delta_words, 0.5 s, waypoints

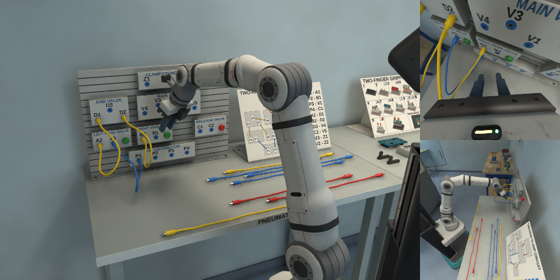R -151 394 1122, -41 85 35, 63 -1 77, 27. Base. Camera 606, 0 37 93, 100 0 0

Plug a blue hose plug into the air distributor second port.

R right 163 down 69 near 12 tipnear 2 ccw 36 tipright 4 B500500500
